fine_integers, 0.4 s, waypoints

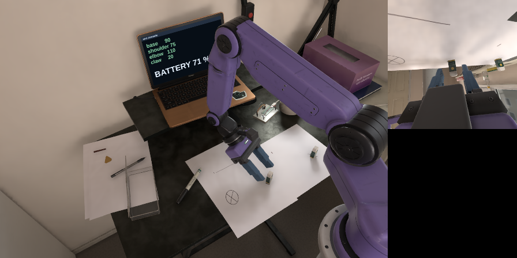R 314 -42 40, -67 -30 -68, 40 -92 0, 46. Camera -29 309 737, 63 -27 -73, -48 -87 -9
31384,-4157,4040,26771,5602,-11712,4624

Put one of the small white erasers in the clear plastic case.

30695,-4538,3140,26771,5623,-11696,4624
